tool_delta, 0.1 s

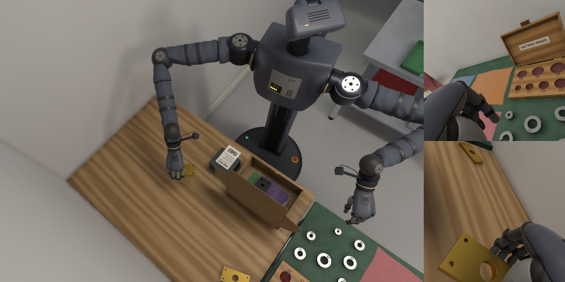R -204 1253 473, 0 100 -1, 5 -1 -100, 52, tips 15 13 125, 20 80 126, 4 80 125, -13 80 121, -28 88 110. L 449 1084 216, -10 98 -17, 8 17 98, 13, tips 15 -27 124, 15 -67 126, 6 -43 74, -10 -40 66, -22 -39 59. Base. Camera 1386, -4 89 44, 100 5 0

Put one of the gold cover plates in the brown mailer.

R510468491501501489485t501532493i500482497m500490498r500496499l500501500 L500500500t500500500i499501500m500500500r500500500l500500500 B500500500
